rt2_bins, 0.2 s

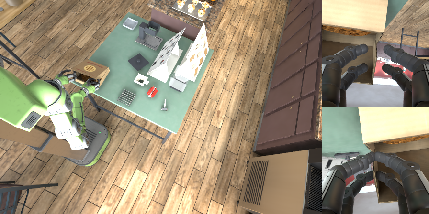R 430 -69 847, 88 8 -47, -3 99 11, 0, tips 18 -5 145, 18 5 145, -18 6 145, -18 -7 146. L 393 131 857, 88 7 -48, -13 99 -10, 24, tips 18 20 147, 18 -19 147, -18 -20 146, -18 20 146. Base. Camera -22 -723 2064, 38 7 -92, 43 -89 11

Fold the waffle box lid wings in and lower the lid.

0 128 128 128 128 128 128 255 128 128 128 128 128 128 128 128 128 128 128 128 116 127 135 128 128 128 206 128 128 128 128 128 128 128 129 128 128 127 128 128 128 128
